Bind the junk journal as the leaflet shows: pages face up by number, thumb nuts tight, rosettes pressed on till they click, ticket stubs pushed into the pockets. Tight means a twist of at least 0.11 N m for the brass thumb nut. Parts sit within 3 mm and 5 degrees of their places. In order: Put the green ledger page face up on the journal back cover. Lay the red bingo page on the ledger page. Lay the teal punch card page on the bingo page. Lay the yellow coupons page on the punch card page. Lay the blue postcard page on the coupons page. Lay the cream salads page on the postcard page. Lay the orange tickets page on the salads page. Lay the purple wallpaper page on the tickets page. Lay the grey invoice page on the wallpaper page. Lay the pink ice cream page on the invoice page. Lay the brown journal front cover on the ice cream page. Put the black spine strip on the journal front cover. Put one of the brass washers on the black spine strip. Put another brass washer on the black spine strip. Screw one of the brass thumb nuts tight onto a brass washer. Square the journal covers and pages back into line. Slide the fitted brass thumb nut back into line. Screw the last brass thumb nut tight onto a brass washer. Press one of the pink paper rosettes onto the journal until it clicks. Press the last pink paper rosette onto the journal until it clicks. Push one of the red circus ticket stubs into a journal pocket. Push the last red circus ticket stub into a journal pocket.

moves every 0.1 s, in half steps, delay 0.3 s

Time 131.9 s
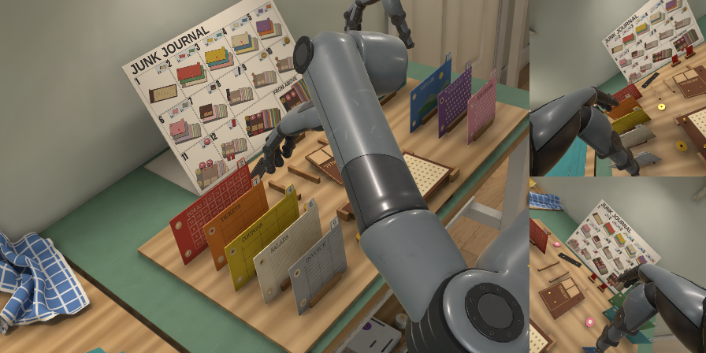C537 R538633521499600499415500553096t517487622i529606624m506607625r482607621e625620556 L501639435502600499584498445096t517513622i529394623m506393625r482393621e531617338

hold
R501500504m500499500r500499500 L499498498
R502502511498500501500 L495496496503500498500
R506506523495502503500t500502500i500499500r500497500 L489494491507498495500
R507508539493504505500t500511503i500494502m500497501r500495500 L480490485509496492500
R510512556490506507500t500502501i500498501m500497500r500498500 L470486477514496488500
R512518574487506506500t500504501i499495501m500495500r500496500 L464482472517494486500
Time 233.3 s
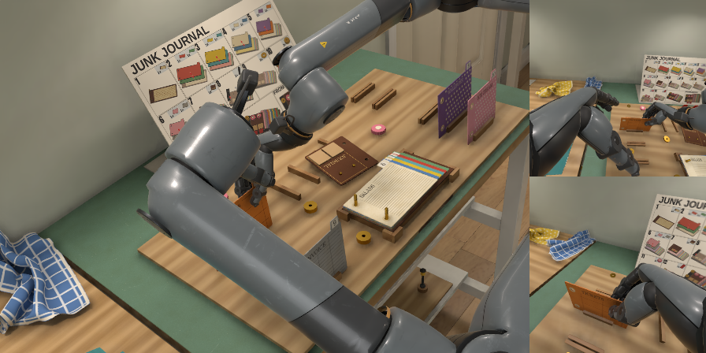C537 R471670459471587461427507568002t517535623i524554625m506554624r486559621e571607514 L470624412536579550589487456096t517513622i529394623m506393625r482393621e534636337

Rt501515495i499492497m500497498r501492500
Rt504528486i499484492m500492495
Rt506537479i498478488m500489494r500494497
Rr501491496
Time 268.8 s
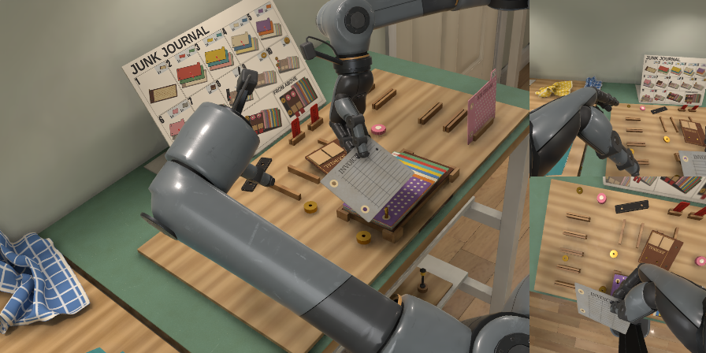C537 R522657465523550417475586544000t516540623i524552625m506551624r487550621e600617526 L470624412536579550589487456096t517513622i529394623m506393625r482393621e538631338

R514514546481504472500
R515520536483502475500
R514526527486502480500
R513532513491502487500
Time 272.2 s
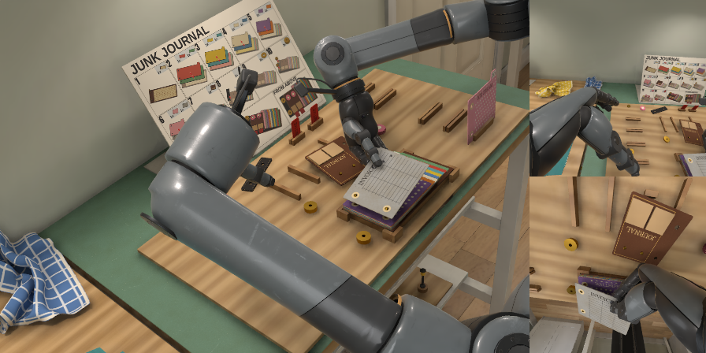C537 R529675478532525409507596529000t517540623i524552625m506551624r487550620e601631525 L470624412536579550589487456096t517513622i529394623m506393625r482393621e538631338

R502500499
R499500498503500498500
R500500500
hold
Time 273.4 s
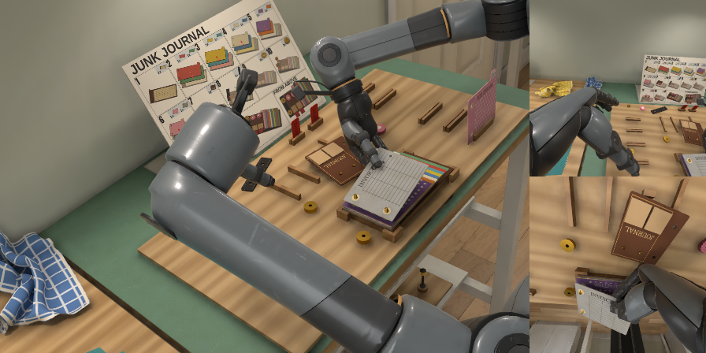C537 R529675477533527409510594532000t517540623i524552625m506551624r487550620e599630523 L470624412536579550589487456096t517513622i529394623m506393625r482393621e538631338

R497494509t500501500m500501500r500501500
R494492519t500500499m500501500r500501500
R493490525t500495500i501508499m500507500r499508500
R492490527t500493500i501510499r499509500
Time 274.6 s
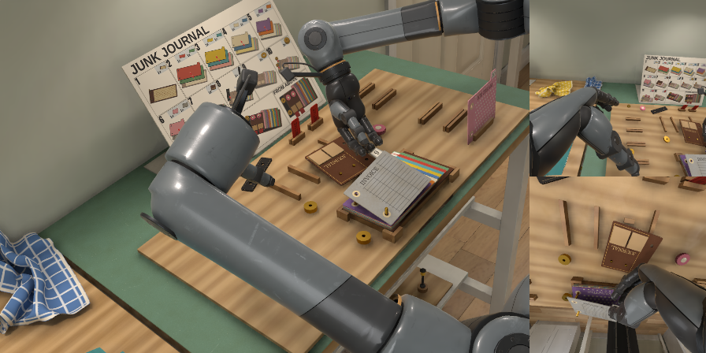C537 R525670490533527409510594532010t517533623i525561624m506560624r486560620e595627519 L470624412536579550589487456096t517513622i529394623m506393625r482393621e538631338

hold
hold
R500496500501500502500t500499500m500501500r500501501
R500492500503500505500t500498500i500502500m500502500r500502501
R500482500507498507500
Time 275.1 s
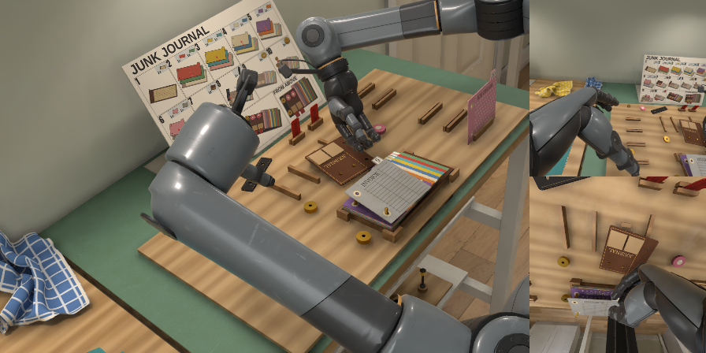C537 R524670491533527409510594532010t517533623i525560624m506560624r486560620e594626519 L470624412536579550589487456096t517513622i529394623m506393625r482393621e538631338

R502474499512496511500t500497500i500503500m500503500r500503500
R502466496517494515500
R502460496521492517500t500497500i500503500m500503500r500503500
R503462493522492519500
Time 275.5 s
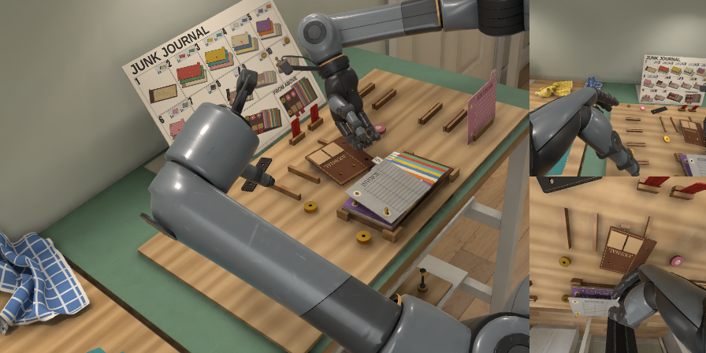C537 R524668491532532411506593536014t517532623i525562624m506562624r486562621e596623522 L470624412536579550589487456096t517513622i529394623m506393625r482393621e538631338

R505472489524492520500t500498500i500502500m500502500r500502500
R509482484526490521500
R512490479527490522500t500499500i500501500m500501500r500501500
R515498475527490522500m500501500r500501500e524464517
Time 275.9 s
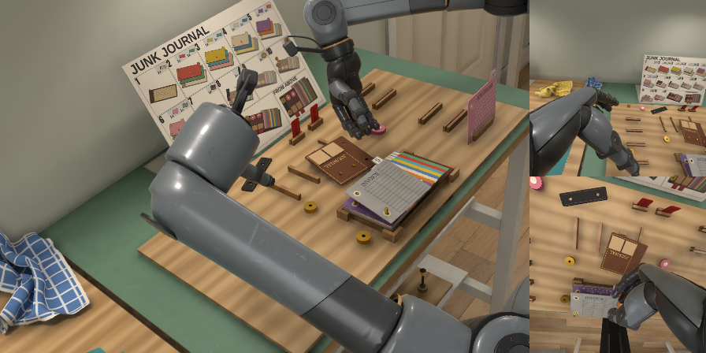C537 R525661490532550419492586550020t517529623i525565624m506565624r486565621e601615527 L470624412536579550589487456096t517513622i529394623m506393625r482393621e538631338

R515502473527490522500t500499500i500501500m500501500r500501500
R515504473527490522500
R516504470526490524500t500498500i500501500m500501500r500501500
R517504471525490522500
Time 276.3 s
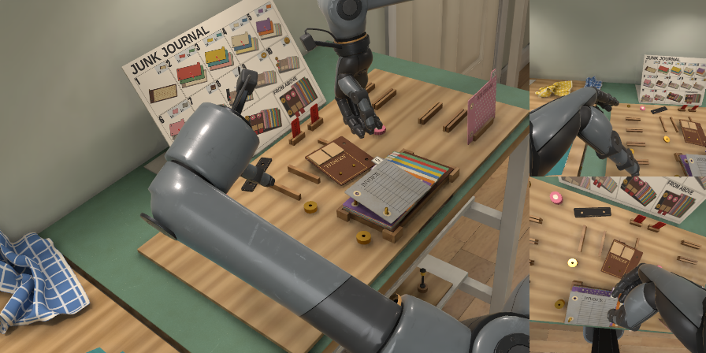C537 R527660486527570434474571565022t517528623i525566624m506566624r486566621e605608530 L470624412536579550589487456096t517513622i529394623m506393625r482393621e538632338

R517504471526490521500i500501500m500501500r500501500
R515504473527492522500
R517504471527492522500i500501500m500501500r500501500
R517504471527490522500
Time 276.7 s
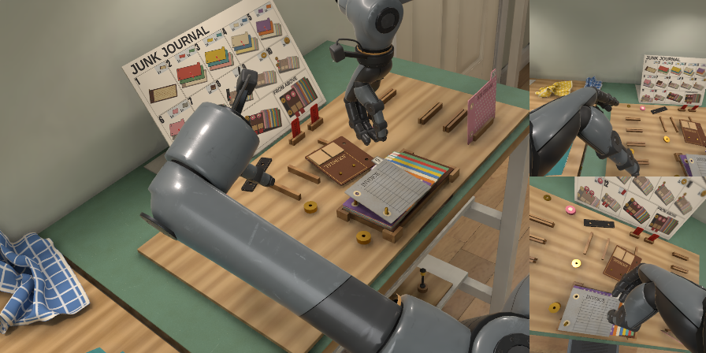C537 R530661480518586452458551575024t517526623i525567624m506567624r486567621e608602531 L470624412536579550589487456096t517513622i529394623m506393625r482393621e538632338

R517506471527490522500t500499500i500501500m500501500
R517508471527490522500
R516506470527490522500i500501500m500501500r500501500
R517506471527490522500
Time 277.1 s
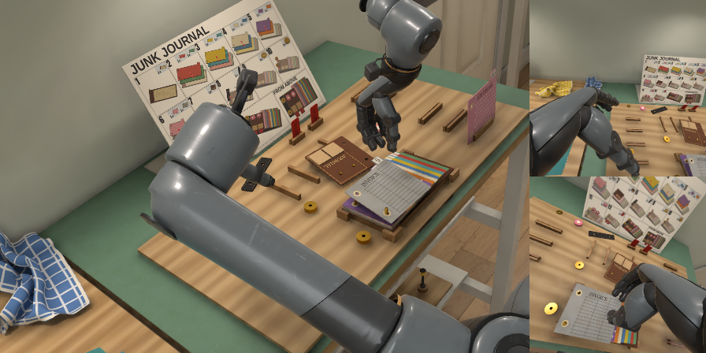C537 R533663475505596472446526580026t517526623i525568624m506568625r486568621e607597529 L470624412536579550589487456096t517513622i529394623m506393625r482393621e538632338

R518508470527490522500t500499500i500501500m500501500
R520508472527492522500
R517508471527492522500t500498500r500501500
R517508471527490522500
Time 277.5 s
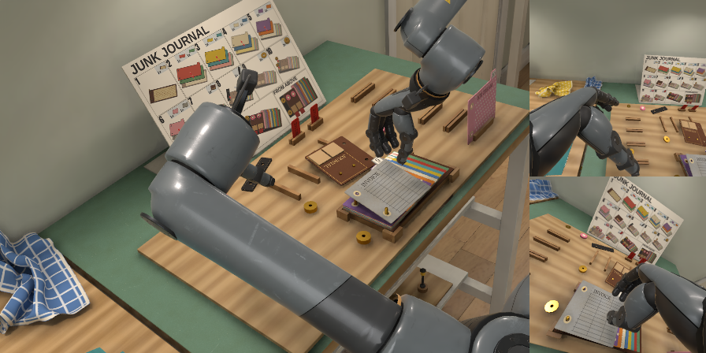C537 R536664469489599492438500578027t516525623i526569624m506569625r485569621e603592523 L470624412536579550589487456096t517513622i529394623m506393625r482393621e538632338

R517508471527490522500i500501500m500501500
R518510473526492521500
R516514474525492519500
R512518479520492515500e470498445
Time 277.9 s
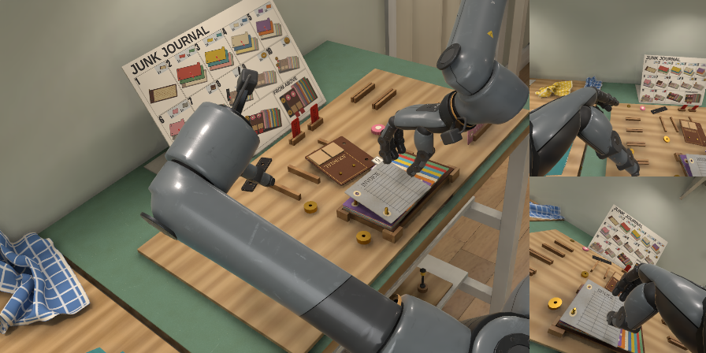C537 R539666464472596511435473571030t516524623i526570624m506570625r485570621e597588513 L470624412536579550589487456096t517513622i529394623m506393625r482393621e538632338

R508522487515494511500r500501500e477496448
R504526492508498509500e482492452
R501530497505500504500e486494459
R498532501
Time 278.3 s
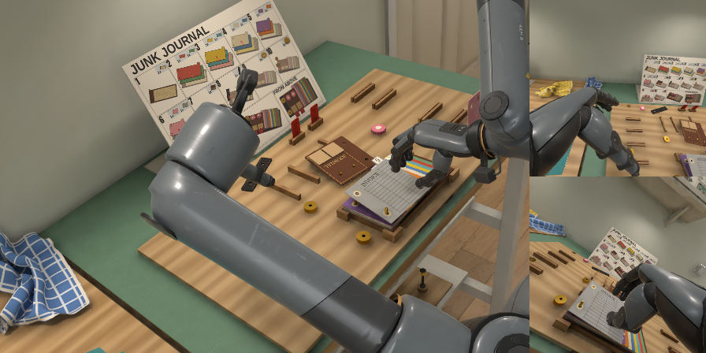C537 R541668459459588524436454561031t516523623i526570624m506571625r485570621e590588501 L470624412536579550589487456096t517513622i529394623m506393625r482393621e538631338

R498532504
R498528504
R499522503
R500514500
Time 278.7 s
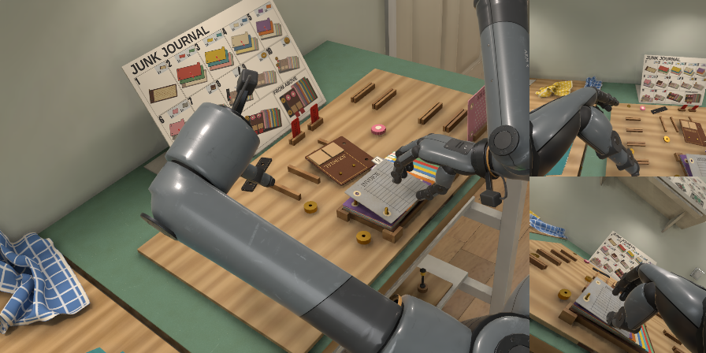C537 R541676459457586527437450559031t516523623i526570624m506571625r485571621e587589495 L470624412536579550589487456096t517513622i529394623m506393625r482393621e538631338

R500508500
R500504500
hold
hold
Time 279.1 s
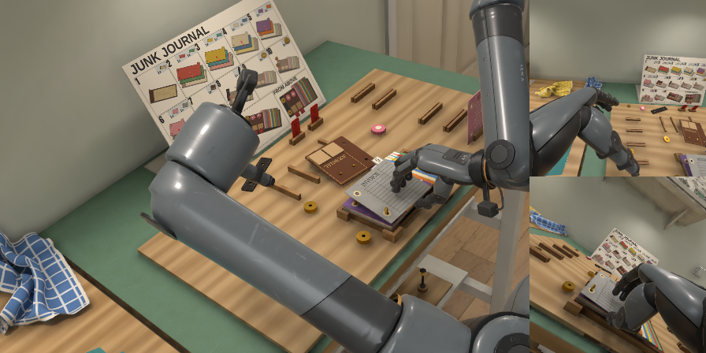C537 R541679459457586527437450559031t516523623i526570624m506571625r485571621e586591495 L470624412536579550589487456096t517513622i529394623m506393625r482393621e538631338

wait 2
R499500503
R498500504
R497500502
R497500502
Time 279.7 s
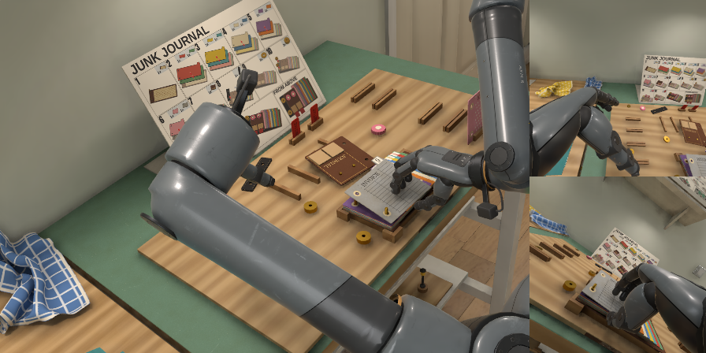C537 R541680459457586527436450559031t516523623i526570624m506571625r485571621e586591495 L470624412536579550589487456096t517513622i529394623m506393625r482393621e538631338

hold
R499500503
R499500503
R498500501
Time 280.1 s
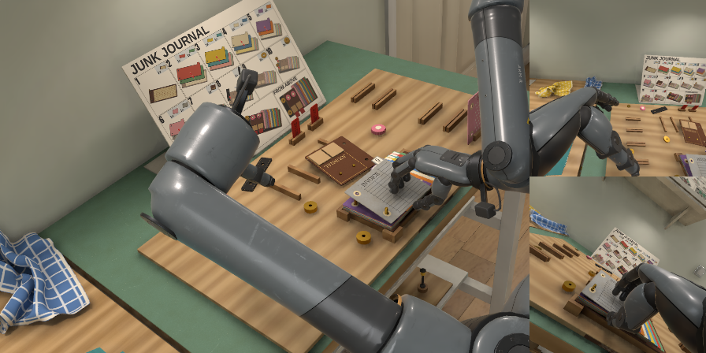C537 R540680460457586527436450559031t516523623i526570624m506571625r485571621e586591495 L470624412536579550589487456096t517513622i529394623m506393625r482393621e538631338

R498500501
R498500501
hold
R499500503
hold
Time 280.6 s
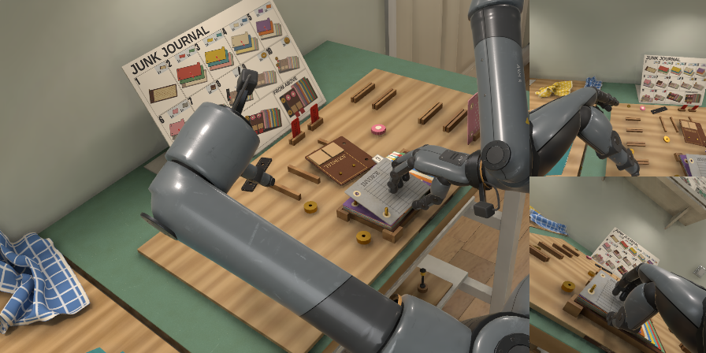C537 R540680460457586527436450559031t516523623i526570624m506571625r485571621e586591495 L470624412536579550589487456096t517513622i529394623m506393625r482393621e538631338

hold
hold
hold
R497500499t500499500i500501500m500501500r500501500
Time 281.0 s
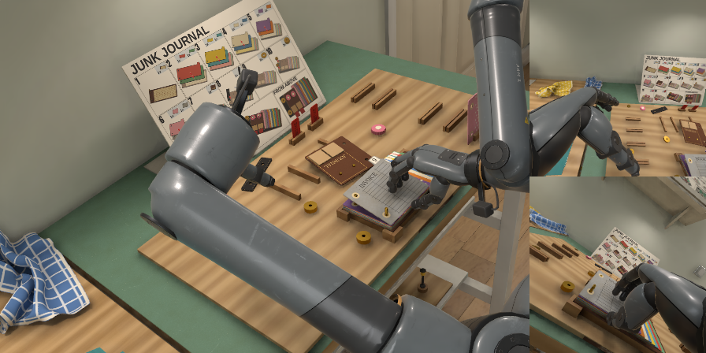C537 R540680461457586527436450559031t516523623i526570624m506571625r485571621e586591495 L470624412536579550589487456096t517513622i529394623m506393625r482393621e538631338

R496498501496498498500t500496500i500503500m500503500r500503500
R496498501494498495500i500504500m500504500r500504500
R494498502493500493500
R493498500493500493500t500495500i501505500m500505500r500505499
R490498500492500491500t500497500i500502500m500502500r500502499
R492500498492500491500t500494500i501506500m500506500r500505500
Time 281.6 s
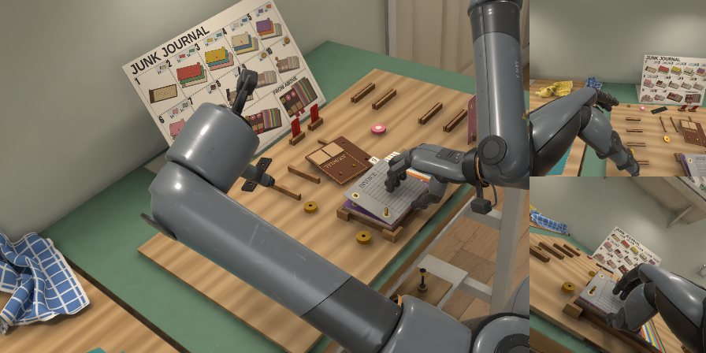C537 R539680460459588524435453560037t516520623i526574625m506574625r485574622e588590498 L470624412536579550589487456096t517513622i529394623m506393625r482393621e538631338

R494500502492500491500t500498500i500502500m500502500r500502500
R497500502492500491500t501496500i500504500m500504500r500504500
R497500502492500491500r500502500
R498502501492500491500
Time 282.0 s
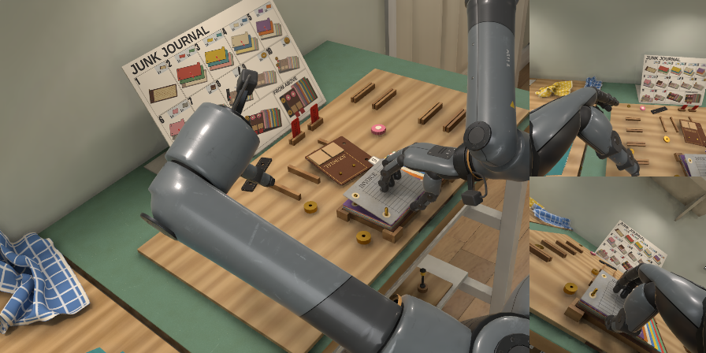C537 R537680460465592519432461562047t516515623i526578625m506579625r485579621e589590502 L470624412536579550589487456096t517513622i529394623m506393625r482393621e538631338

R498502501492500491500
R498502501492500491500
R499502503492500491500
R499502503492500491500
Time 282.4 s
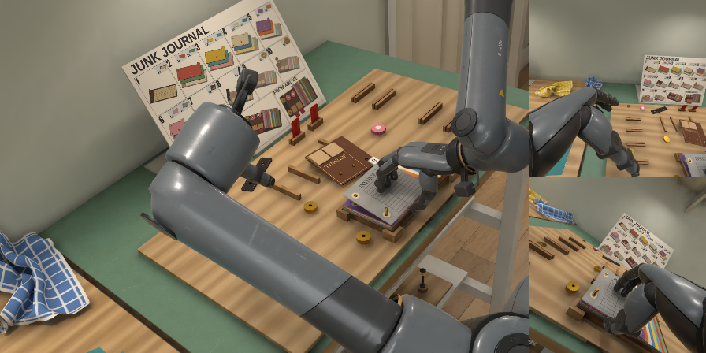C537 R537680460471595513430470565052t517513623i527581625m506581625r484581621e591590505 L470624412536579550589487456096t517513622i529394623m506393625r482393621e538631338

R498500501492500491500
R498500501492500491500
R498502501494500492500
R499502503495500493500
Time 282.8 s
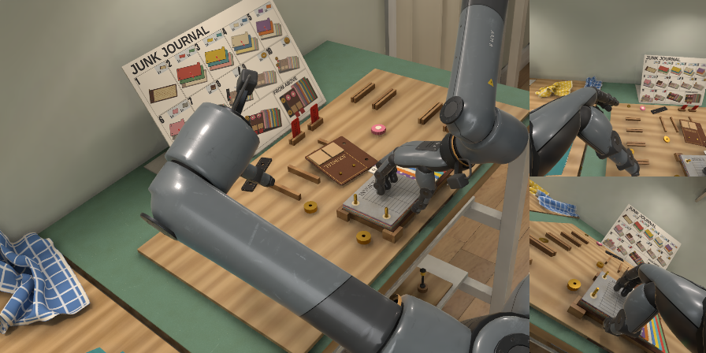C537 R537681461477597507428479566052t517513623i527581625m506581625r484581621e593590509 L470624412536579550589487456096t517513622i529394623m506393625r482393621e538631338

hold
hold
hold
R500496500
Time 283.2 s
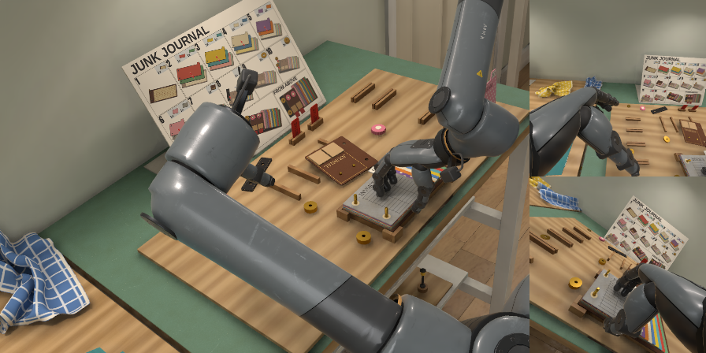C537 R537681461483598503427485567052t517513623i527581625m506581625r484581621e594591511 L470624412536579550589487456096t517513622i529394623m506393625r482393621e538631338

R500492500t500501500i500499500m500499500r500499500
R500482500
R503474501t500502500i500498500m500498500r500498500
R505464504t500505500i500498500
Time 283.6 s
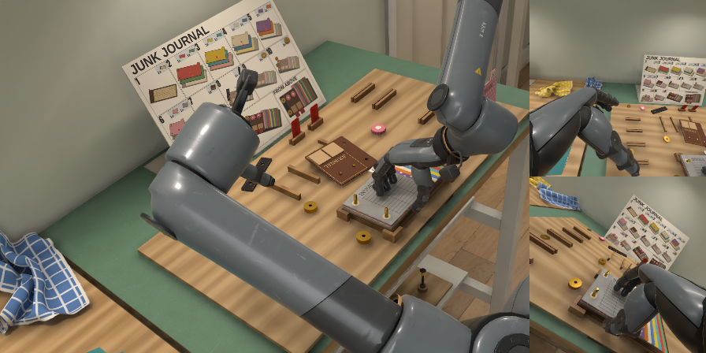C537 R537680461483598503427485567052t517513623i527581625m506581625r484581621e594590511 L470624412536579550589487456096t517513622i529394623m506393625r482393621e538631338

R507458507497500499500t500502500i500498500m500498500r500498500
R516460520496500501500t500506500i500496500m500498500
R528464534494500502500t499500500i500498500m500498500r500498500
R540468548489500502500t500505500i500497500
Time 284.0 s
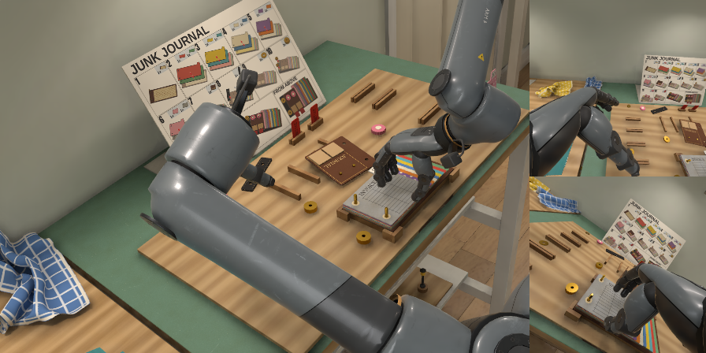C537 R537673461483598502427486567046t517516623i526579625m506579625r485579621e597586513 L470624412536579550589487456096t517513622i529394623m506393625r482393621e538631338

R549474561488500503500t500499500i500499500m500498500r500498500
R559480569488500503500t500503500i500498500
R561482572485500503500t500499500i500499500m500498500r500498500
R561482572485500503500t500503500i500498500
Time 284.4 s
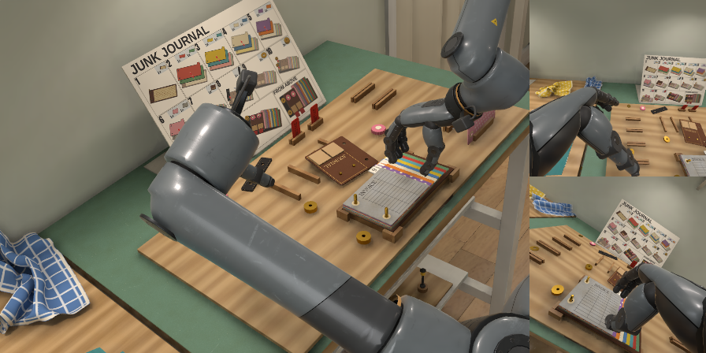C537 R545666471480598495427489568041t517519623i526576625m506577625r485577621e611582526 L470624412536579550589487456096t517513622i529394623m506393625r482393621e538631338

R563484574485498503500t500500501i500499500m500498500r500498500
R563482574485500503500t500504500i500497500e664516533
R561482572485500503500t500501500i500499500m500498500r500498500
R554482565488500503500t500505499i500497500
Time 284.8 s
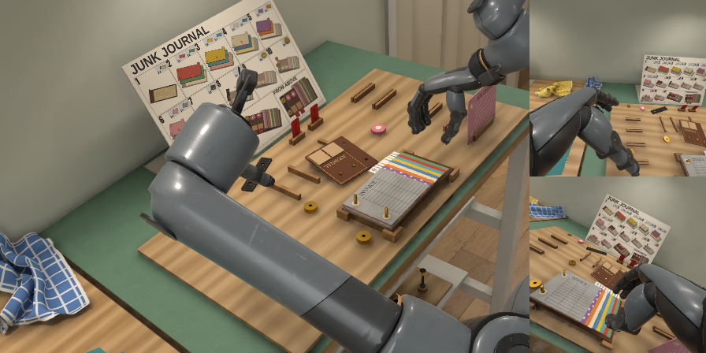C537 R559662486477596484427494568038t517520623i526574625m506575625r485575621e641584539 L470624412536579550589487456096t517513622i529394623m506393625r482393621e538631338

R546486560491500501500t500499500i500501500e632528480
R545488559491500501500t500499500i500501500r500498500
R549484561488500503500i500501500m500499500r500499500e635566456
R558484567486500505500m500499500r500498500
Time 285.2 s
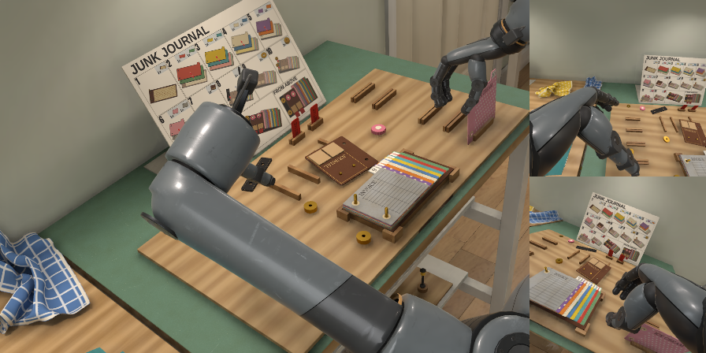C537 R571659500475594475427499568033t517523623i526572625m506573625r485574621e674589539 L470624412536579550589487456096t517513622i529394623m506393625r482393621e538631338

R558484567485500506500t500506499i500497499m500498499e615592431
R556492568487500502500t500502500i500498500m500498500r500498500
R550500558491498501500t500505500i500497500r500499500e559540438
R545510552494498502500t501511498i499494499m500496499r500499500e542512445
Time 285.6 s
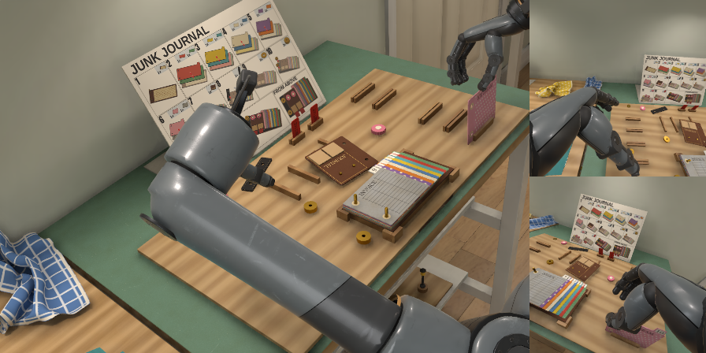C537 R582655514472590466427503569033t517522623i526572624m506572624r485572621e702606527 L470624412536579550589487456096t517513622i529394623m506393625r482393621e538631338

R535516541t500501500i500499500m500499500
R529520531t500505499i500497500m500498500r500499500e515488473
R519526521499500498500t499494501i500502501m500500501r500499500e508476487
R511528512m500501500r500498500
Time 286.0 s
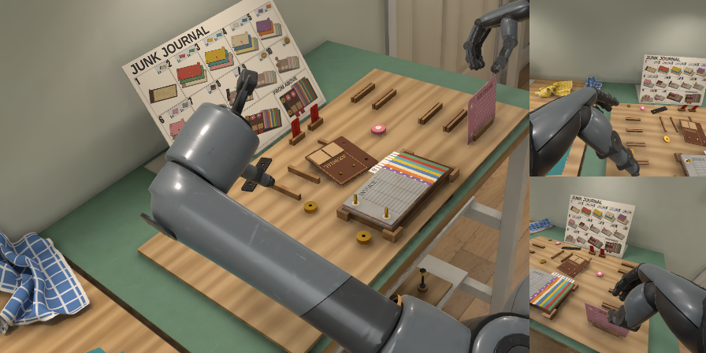C537 R592657525471587461426505567021t518531622i525567624m506569624r485570621e712612515 L470624412536579550589487456096t517513622i529394623m506393625r482393621e538631338

R502528499t500496501i500501500m500499500
R497530492m500499500r500498500
R493528490t501505499i500497499
R492526488t500501500i500498500m500498500r500499500
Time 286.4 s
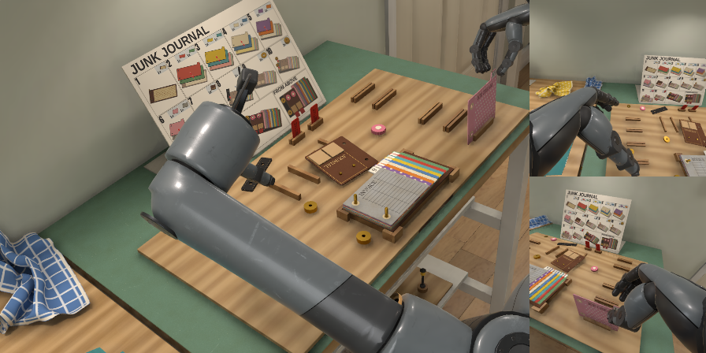C537 R595662527471587461426506567027t517526623i526569625m506569624r485569621e713608513 L470624412536579550589487456096t517513622i529394623m506393625r482393621e538631338

R493522490t500505499i500498500m500499500
R494518492t501512497i500495499m500497499
R497512495t500501500i500500501m500499500
R498506497t500506499i500496499m500497499
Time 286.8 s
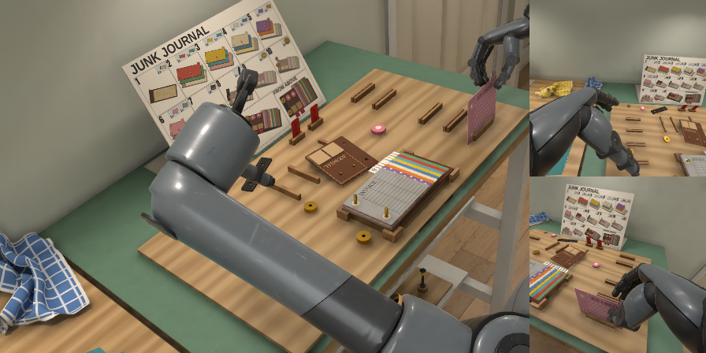C537 R593669525472587461426506567021t517529623i525566624m506567624r486567621e711606516 L470624412536579550589487456096t517513622i529394623m506393625r482393621e538631338

Rt499492502i500502501m500501501
Ri500502500
R500500500t500495502i500502501m500501501
Rt500503501i500496500m500495500r500495500
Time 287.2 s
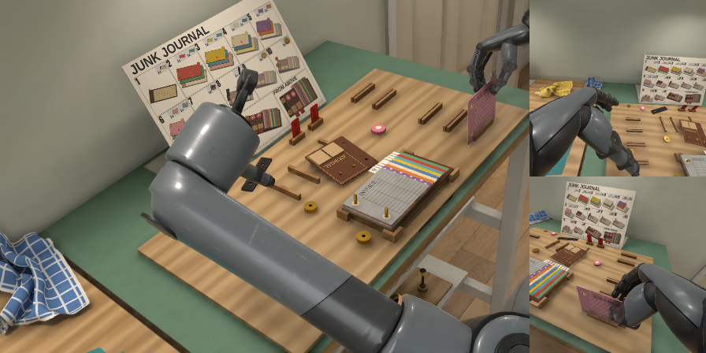C537 R592670524472587461426506567014t517534622i525564624m506565624r486567621e710605517 L470624412536579550589487456096t517513622i529394623m506393625r482393621e538631338

hold
Rt500506500i500495500m500494500r500495500
Rt500506500i500495500m500495500r500495500
Rt500505500i500495500m500495500r500495500
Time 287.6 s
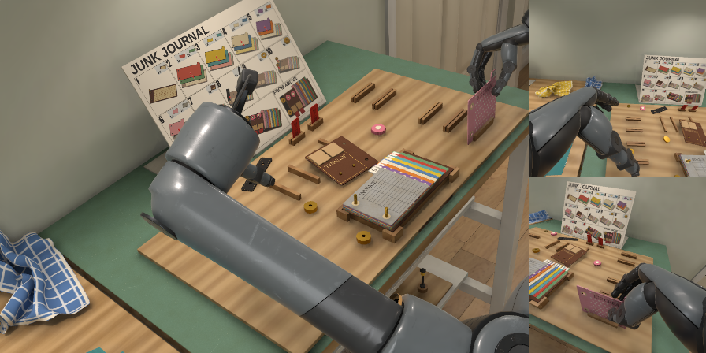C537 R592670524472587461426506567015t517531624i525563625m506563625r486564621e710605517 L470624412536579550589487456096t517513622i529394623m506393625r482393621e538631338

Rt500505500i500495500m500494500r500495500
Rt500506500i500495500m500495500r500495500
Rt500504500i500495500m500495500r500495500
Rt500505498i500498499m500499499r501493500
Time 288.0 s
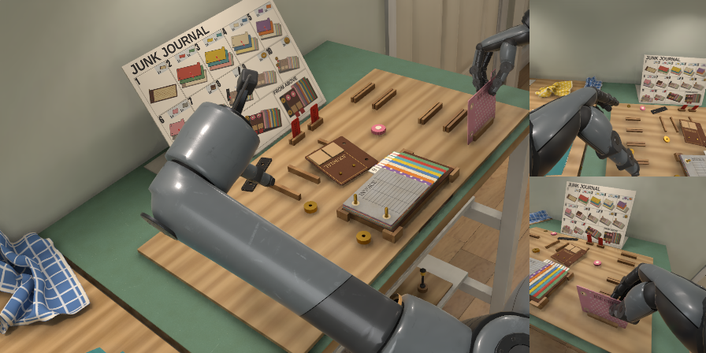C537 R592670524472587461426506567003t517537624i524557625m506556625r486558621e710605517 L470624412536579550589487456096t517513622i529394623m506393625r482393621e538631338

Rt502520491i499491495m500495496
Rt505534482i499484491m500491494r500495498
Rt506538478i498481490m500489494r501492496
hold
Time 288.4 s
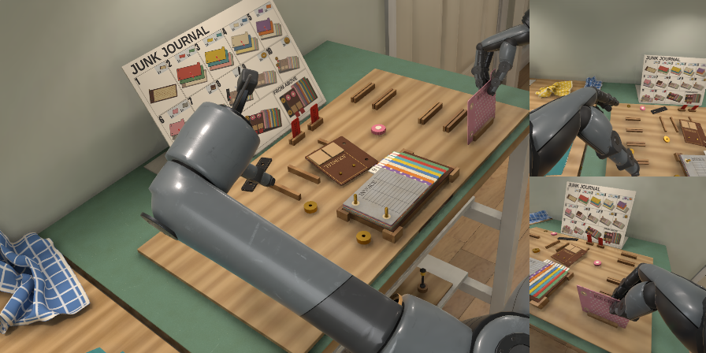C537 R592670524472587461426506567000t517539624i524553624m506554624r487553622e710605517 L470624412536579550589487456096t517513622i529394623m506393625r482393621e538631338

hold
R499494503
R499488503500502500500
R499480503
R499466503
R499458498499500498500
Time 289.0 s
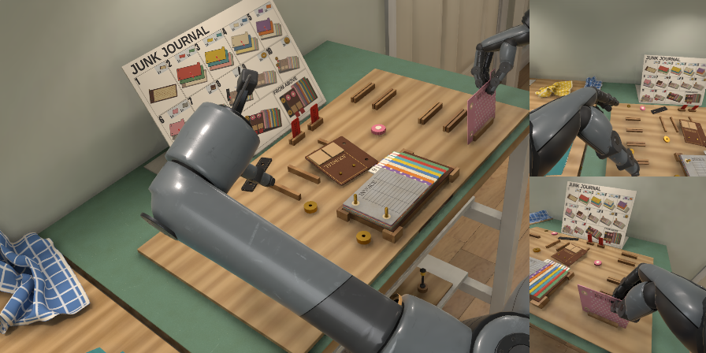C537 R592670524472587461426507567000t516541623i524553623m506553624r487553622e710605517 L470624412536579550589487456096t517513622i529394623m506393625r482393621e538631338

R493460493497500495500
R485464486493502490500
R478470479490504485500
R471476472488504482500
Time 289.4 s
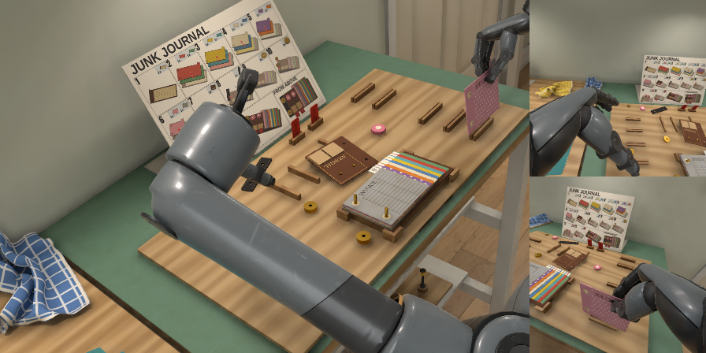C537 R591661523473587459427509568000t516542623i524554624m506553624r487551621e710606517 L470624412536579550589487456096t517513622i529394623m506393625r482393621e538631338

R463484467484504477500
R458492463482504474500
R452496462482504474500
R448498460482504474500
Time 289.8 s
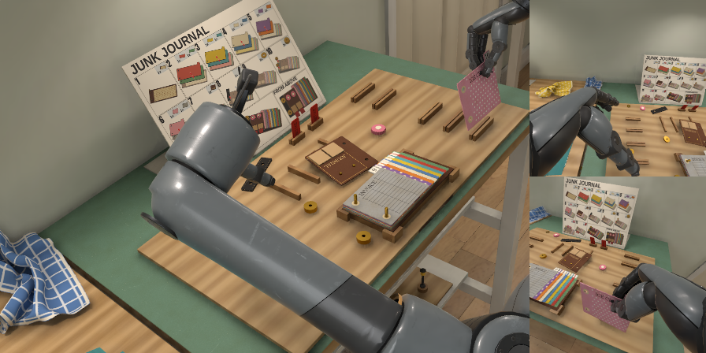C537 R586656518483586453431524568000t516542623i524554624m506553624r487551621e700600527 L470624412536579550589487456096t517513622i529394623m506393625r482393621e538631338

R444500461481504472500
R440504461479506473500
R435506465479506473500t507535480i498479490
R432506464480506470500e378480513
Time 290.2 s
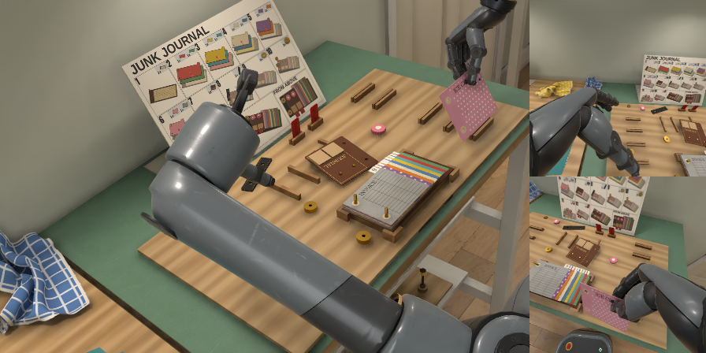C537 R576656509499581441441547565000t516542623i524554624m506553624r487551621e678592539 L470624412536579550589487456096t517513622i529394623m506393625r482393621e538631338

R431508463480504470500
R431508463481504472500
R431510463479506473500
R432510462478506471500
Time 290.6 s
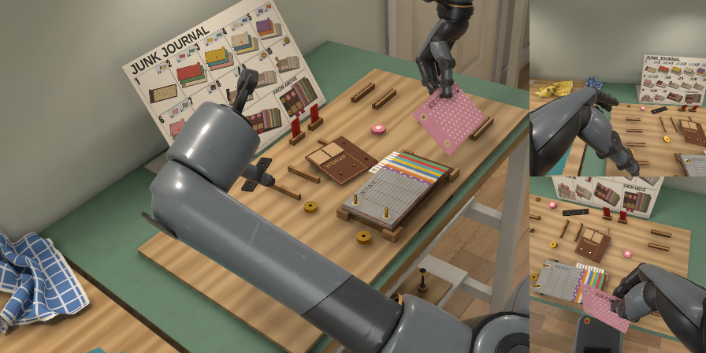C537 R560657499515567427458571557000t517542623i524554624m506552624r487550621e651588542 L470624412536579550589487456096t517513622i529394623m506393625r482393621e538631338

R432508461480506470500e394520476
R432508461481506472500
R432510462481506472500
R432510462478506471500
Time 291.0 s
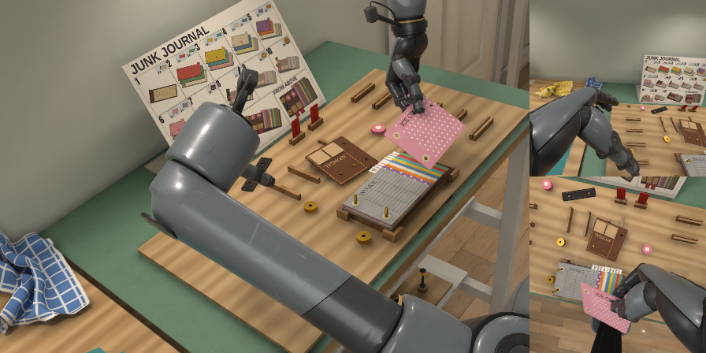C537 R547658492524552418476585547000t517542623i524554624m506552624r487550620e627592539 L470624412536579550589487456096t517513622i529394623m506393625r482393621e538631338

R438512463480506475500
R449516465484506477500
R464522469488504482500
R479530473489502488500
